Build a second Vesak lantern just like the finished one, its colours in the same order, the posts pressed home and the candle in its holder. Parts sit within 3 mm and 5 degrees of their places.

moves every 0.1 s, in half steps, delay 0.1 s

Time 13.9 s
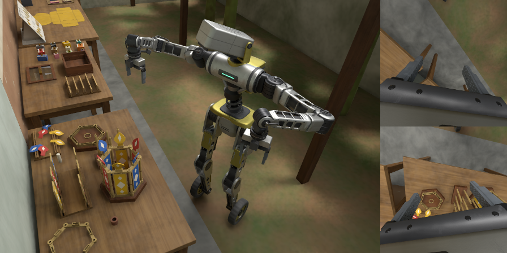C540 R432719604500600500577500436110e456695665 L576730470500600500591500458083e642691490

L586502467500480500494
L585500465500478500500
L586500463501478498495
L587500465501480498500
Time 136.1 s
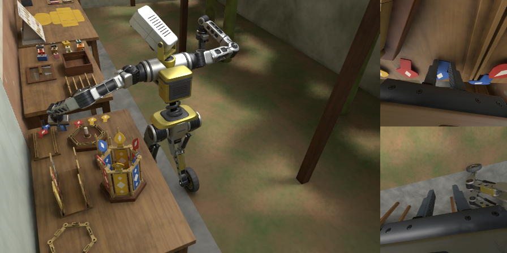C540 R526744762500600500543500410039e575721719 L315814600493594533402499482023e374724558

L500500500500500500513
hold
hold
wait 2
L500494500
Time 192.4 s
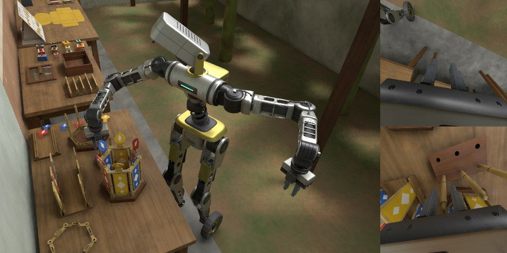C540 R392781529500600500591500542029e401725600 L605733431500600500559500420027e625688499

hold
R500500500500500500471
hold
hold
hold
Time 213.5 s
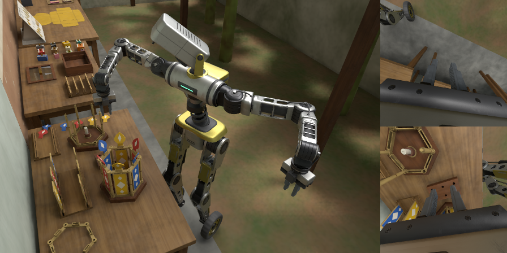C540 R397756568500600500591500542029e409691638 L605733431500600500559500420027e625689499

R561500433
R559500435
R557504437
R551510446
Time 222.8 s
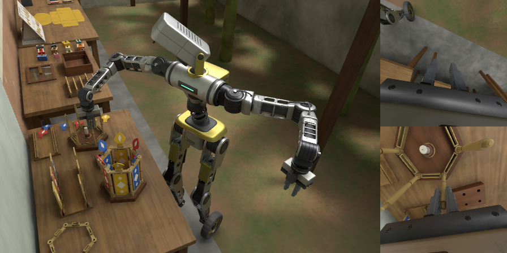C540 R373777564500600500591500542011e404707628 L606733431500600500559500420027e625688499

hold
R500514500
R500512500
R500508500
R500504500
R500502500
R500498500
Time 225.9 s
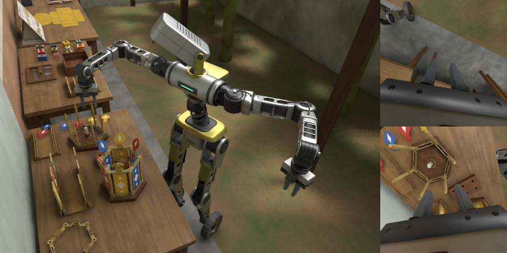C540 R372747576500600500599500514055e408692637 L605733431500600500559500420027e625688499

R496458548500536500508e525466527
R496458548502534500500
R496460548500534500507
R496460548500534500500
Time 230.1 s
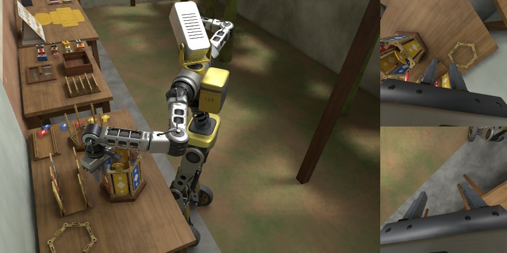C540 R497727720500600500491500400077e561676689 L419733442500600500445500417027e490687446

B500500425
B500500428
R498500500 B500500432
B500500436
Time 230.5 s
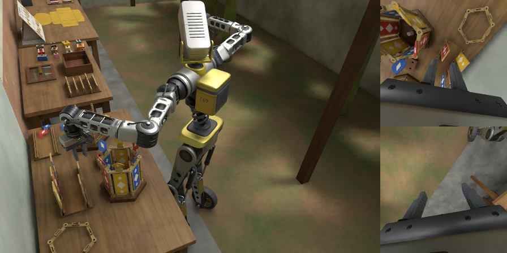C540 R531727721500600500469500405077e587676676 L393733467500600500428500431027e463687455

B500500441
B500500445
L500500498 B500500450
B500500456
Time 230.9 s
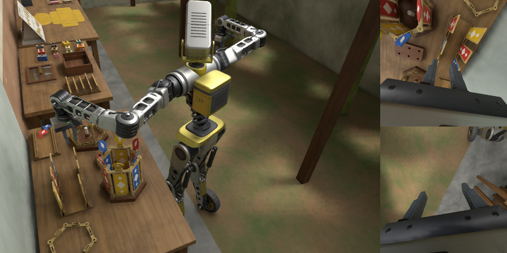C540 R558727717500600500452500412077e605676663 L377733491500600500416500445027e444687467

B500500462
R498500500 B500500468
B500500473
R498500500500498500500 L502500498 B500500479
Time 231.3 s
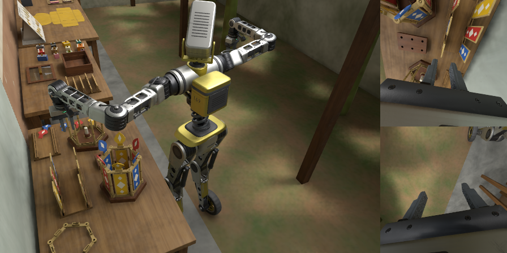C540 R575727711500600500442500418077e616676652 L369733508500600500411500455027e433687477

B500500486
R498498500 B500500493
hold
hold
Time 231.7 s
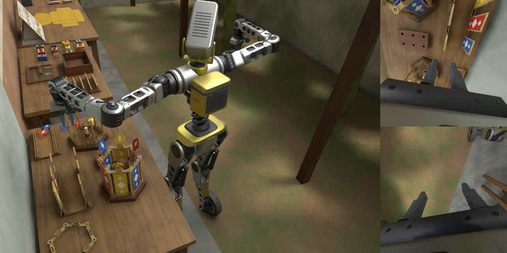C540 R581727709500600500439500421077e619677648 L367733515500600500409500459027e429687481

hold
hold
E505499
E522498
E549497
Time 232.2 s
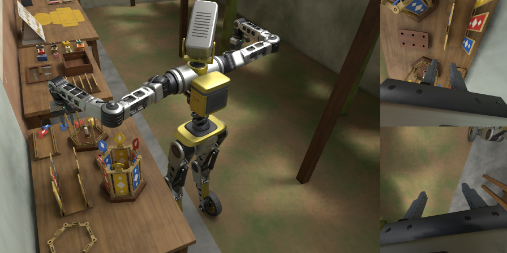C540 R581727709500600500439500421077e619677648 L367733515500600500409500459027e429687481

E581495
E611493
E636491
E653490
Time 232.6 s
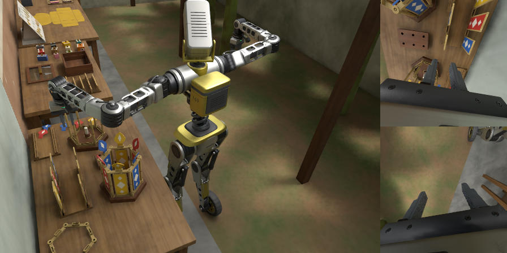C540 R581727709500600500439500421077e619677648 L367733515500600500409500459027e429687481

E662489
E662490
E654490
E636491
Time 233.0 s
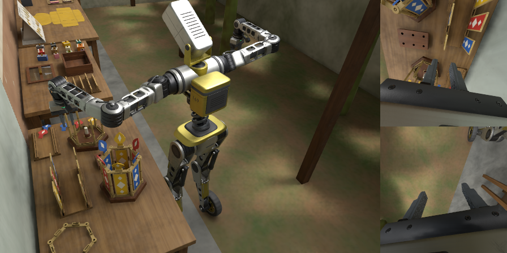C540 R581727709500600500439500421077e619677648 L367733515500600500409500459027e429687481

E611493
E580495
hold
hold
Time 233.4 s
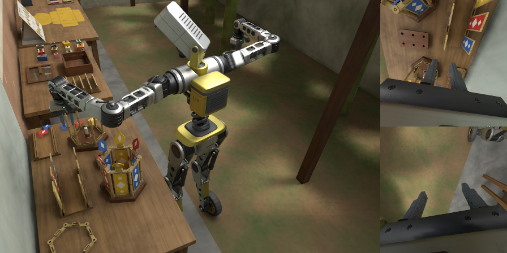C540 R581727709500600500439500421077e619677648 L367733515500600500409500459027e429687481

hold
hold
hold
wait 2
L500508498
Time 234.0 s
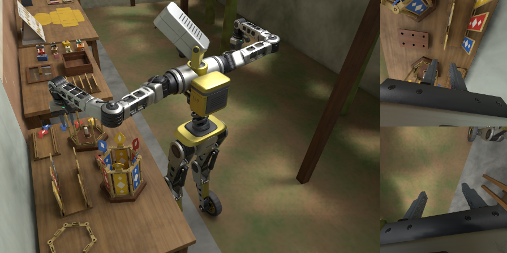C540 R581727709500600500439500421077e619677648 L367733515500600500409500459027e429687481

L501518496500500500503
L502534491498498502500
L504548489498496502495
L504562487
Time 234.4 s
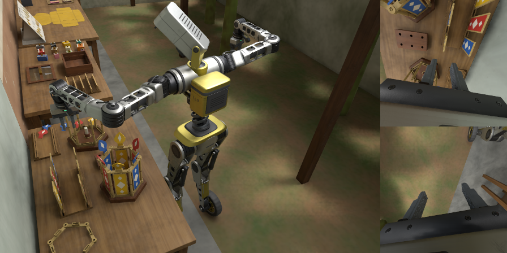C540 R581727709500600500439500421077e619677648 L367738514499600500409499459030e430687480

L504570487498498502500
L502570489498498502500
L502564491
L499560494500498502500
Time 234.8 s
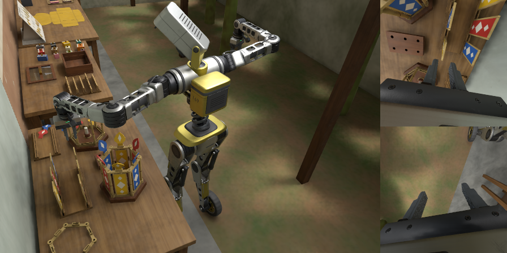C540 R581727709500600500439500421077e619677648 L368752512498600499410498457025e432687479

L500556498500498502503
L500550500e493510503
L500542500500500500496
L498528500
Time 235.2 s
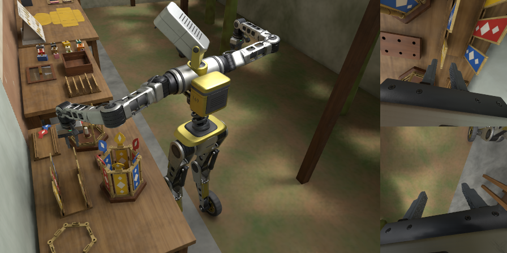C540 R581727709500600500439500421077e619677648 L368764511497600499410497456026e430688480

L498516500
L500508500
hold
hold
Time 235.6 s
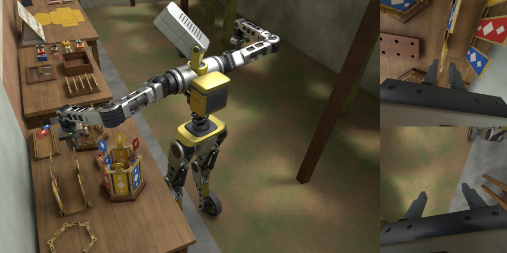C540 R581727709500600500439500421077e619677648 L367767511498600499410497456024e429689480

hold
L500504500
L500510500
L500520500
L500528500
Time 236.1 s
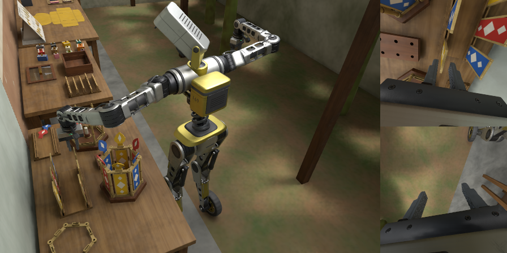C540 R581727709500600500439500421077e619677648 L367768511497600499410497456024e429689481

L500534500
L500536498
L500534498
L500528500
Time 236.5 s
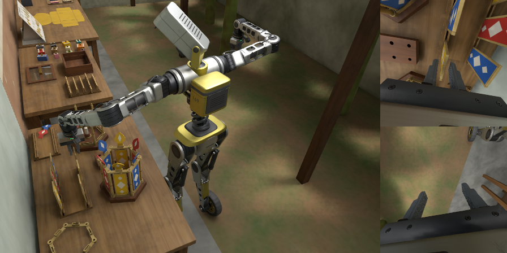C540 R581727709500600500439500421077e619677648 L367776511498600499410497456024e427689482

L500520500
L498510500
L500504500
hold
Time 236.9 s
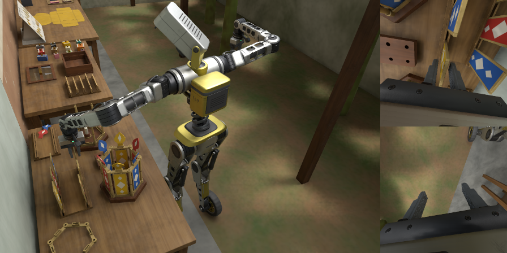C540 R581727709500600500439500421077e619677648 L367779511497600499410497456024e425690483

L500500500
hold
L500500500500500500476
hold
L500500500
hold
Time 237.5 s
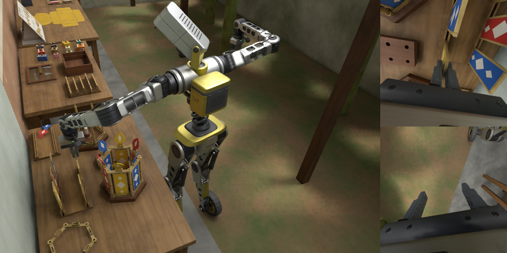C540 R581727709500600500439500421077e619677648 L367779511497600499410497456005e425690483

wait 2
L500496500
L500490500
L500482500
L502474500
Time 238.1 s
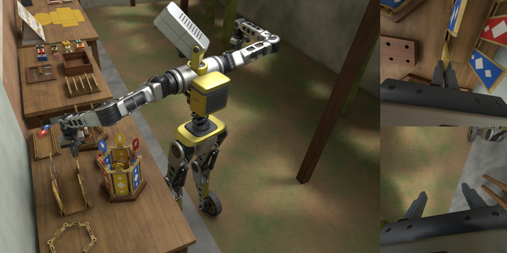C540 R581727709500600500439500421077e619677648 L367778511497600499410497456005e425690483

L502460500
L502448500e518500488
L500432502
L498418502
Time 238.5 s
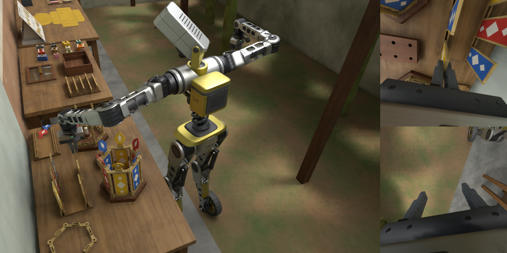C540 R581727709500600500439500421077e619677648 L367770511497600499410497456005e428689481

L500406502
L502400500
L502398500e509498494
L500402500
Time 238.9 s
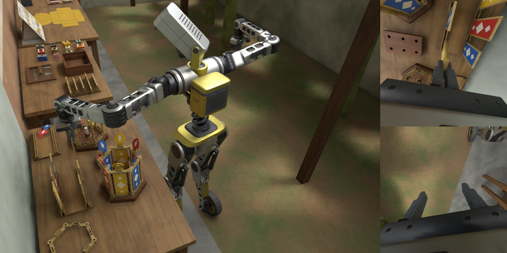C540 R581727709500600500439500421077e619677648 L367751511497600499410497456005e432687479

L499408506500496500500
L499420516498492500500
L495440536500486500500
L492462553500480498500
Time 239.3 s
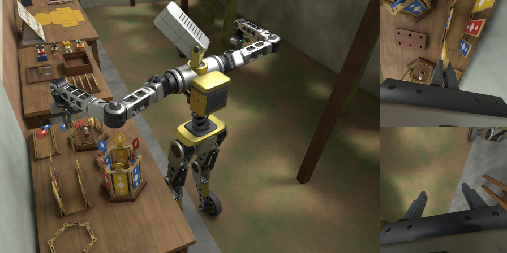C540 R581727709500600500439500421077e619676648 L368731512497600499411496454005e432686479

L489482567500472498500
L488496576500468500500
L487500580502466500500
L487500582502466500500
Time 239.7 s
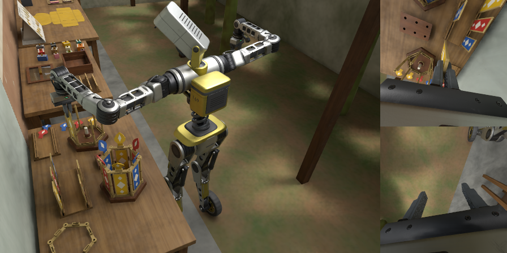C540 R581727709500600500439500421077e619676648 L365726526498600498422497438005e423687485

L487498582502466500500
L487500580502464500500
L487500580502464500500
L487500580500466500500
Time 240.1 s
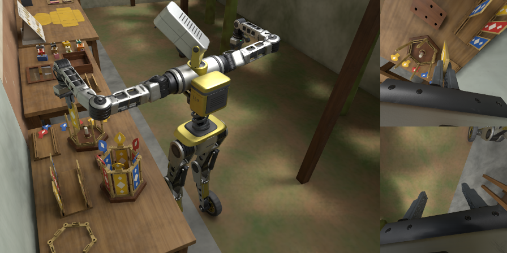C540 R581727709500600500439500421077e619676648 L363726543499600499440498420005e413689494

L487498580500466500500
L486498582502466502500
L487500582502466502500
L487502580502466500500
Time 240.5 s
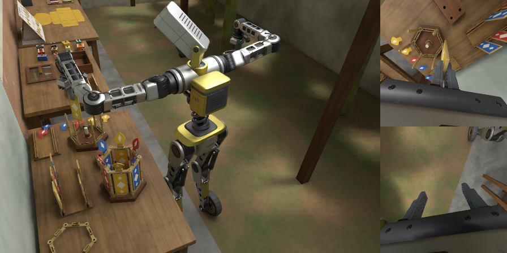C540 R581727709500600500439500421077e619676648 L360726560499600499462499407005e403693507

L487500580500464500500
L487500582500464500500e473500572
L487500582502466500500
L487498580502466502500
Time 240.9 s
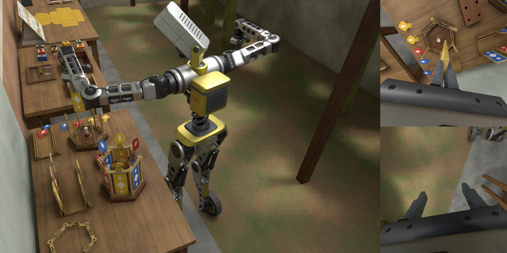C540 R581727709500600500439500421077e619676648 L357726578500600499488499401005e397694523

L489500578500466502500
L490504573500468500500
L492514561502474500500
L493526546502482502500
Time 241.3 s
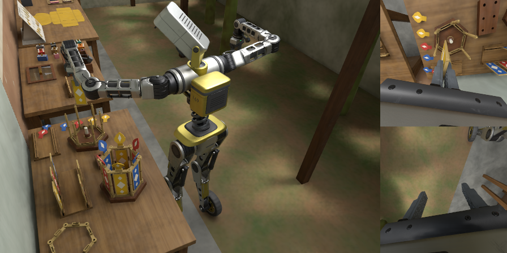C540 R581727709500600500439500421077e619677648 L355726594500600499512499401005e394694539

L495546525500488502500
L498562511
L500574500
L500580498
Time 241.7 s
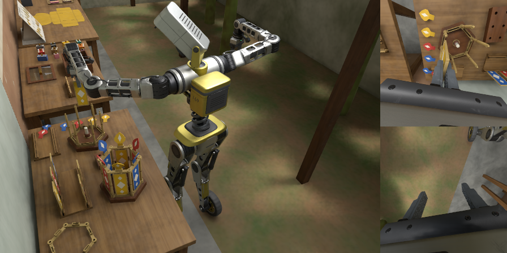C540 R581727709500600500439500421077e619677648 L354735601500600500522500402005e394697544

L500586500
L500588500
L500584500
L500576500e504520499
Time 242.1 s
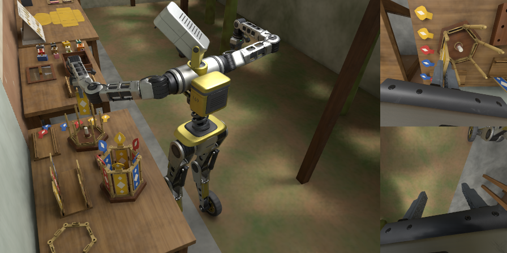C540 R581727709500600500439500421077e619677648 L354753601500600500522500402005e395704542

L500564500
L500548500
L500534500
L500522502
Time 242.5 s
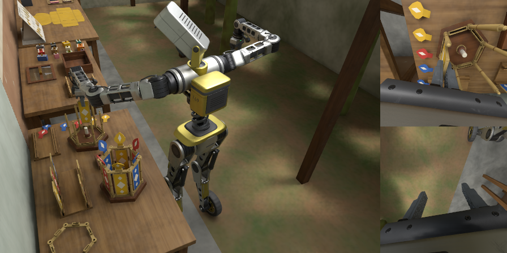C540 R581727709500600500439500421077e619676648 L354767601500600500522500402005e396709542

L500514500
L498508500
hold
L500500500
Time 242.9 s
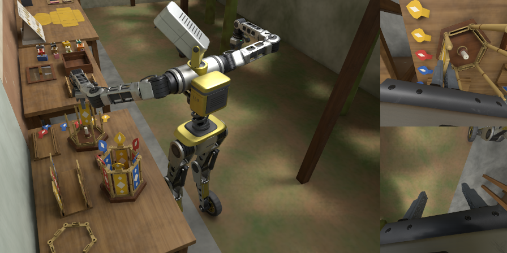C540 R581727709500600500439500421077e619676648 L353770601500600500522500402005e396710543

hold
hold
L500502500
L500504500500498498500
L500506500
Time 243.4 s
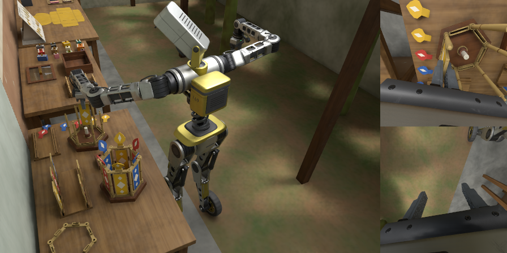C540 R581727709500600500439500421077e619676648 L353771601500600500522500402005e396710543

L500506502
L500508502
L500510500
hold
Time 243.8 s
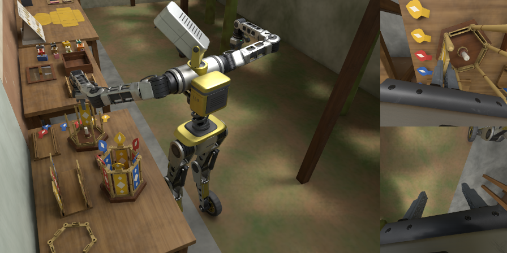C540 R581727709500600500439500421077e619676648 L353772601500600500523500403005e396711543

L500506500
hold
hold
hold
